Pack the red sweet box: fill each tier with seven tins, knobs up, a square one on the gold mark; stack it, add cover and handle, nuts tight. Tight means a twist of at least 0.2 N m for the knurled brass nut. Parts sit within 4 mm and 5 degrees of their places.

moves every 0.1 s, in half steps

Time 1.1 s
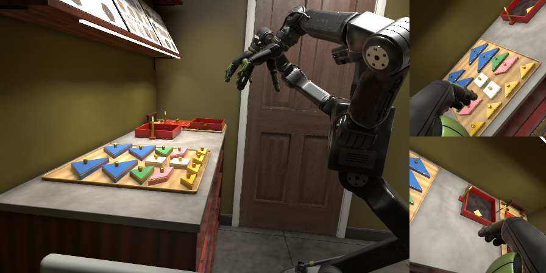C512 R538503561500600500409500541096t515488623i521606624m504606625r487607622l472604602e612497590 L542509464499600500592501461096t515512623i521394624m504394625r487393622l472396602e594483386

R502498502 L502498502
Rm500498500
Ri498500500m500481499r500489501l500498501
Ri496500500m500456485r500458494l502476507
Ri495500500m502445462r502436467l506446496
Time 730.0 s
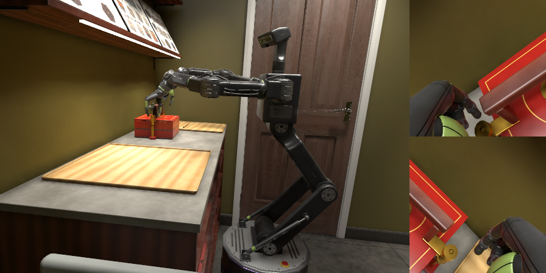C512 R438545663500600500400500491022t515521624i516573625m506543574r490540566l479539559e533499698 L430553596500600499600500495023t515480625i515427625m506456574r490460566l479461560e506512535

L502504498
L502504498
hold
hold
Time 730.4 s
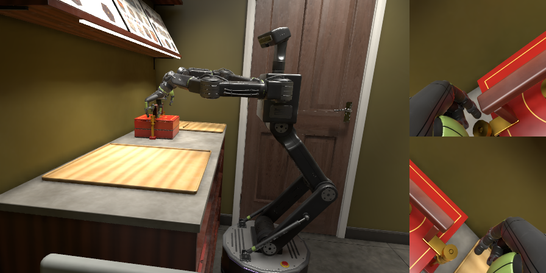C512 R438545663500600500400500491022t515521624i516573625m506543574r490540566l479539559e533499698 L430555596499600499600501496023t515480625i515427625m506456574r490460566l479461560e506513535

L504498497
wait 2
Lt500495500i500504500
hold
Lt500495500i500504500
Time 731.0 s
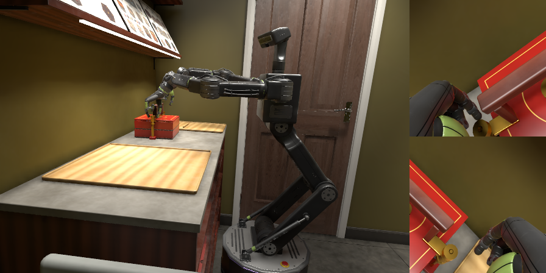C512 R438545663500600500400500491022t515521624i516573625m506543574r490540566l479539559e533499698 L430555596499600499600501496019t515477625i516430625m506456574r490460566l479461560e506513535

Lt500495500i500504500
Lt500495500i500504500
Lt500495500i500504500
Lt500495500i499500500
Lt500497499i500503499r500500499
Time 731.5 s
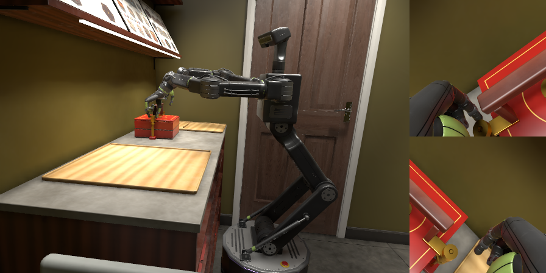C512 R438545663500600500400500491022t515521624i516573625m506543574r490540566l479539559e533499698 L430555596499600499600501496012t515471625i515432626m506456574r490460566l479461560e506513535

Lt500493498i501508498m500500497r500500497l500500498
Lt500493498i501510498l500500497
Lt500492498m500500497r500500497l501500497
Lm500500497r500500497l501499497
Lm500500497r500500497
Lm500500497r500500497l500500498
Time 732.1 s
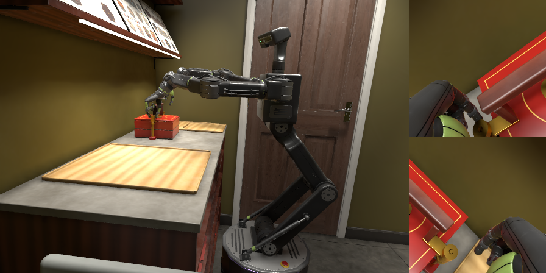C512 R438545663500600500400500491022t515521624i516573625m506543574r490540566l479539559e533499698 L430555596499600499600501496011t515471624i515434625m506456570r490460562l479461556e506513535

Lm500500497r500500497l500500498
hold
Lm500500497r500499497l500499498
hold
Lm500500497l500499498
hold
Lm500499498r500499499l500499499
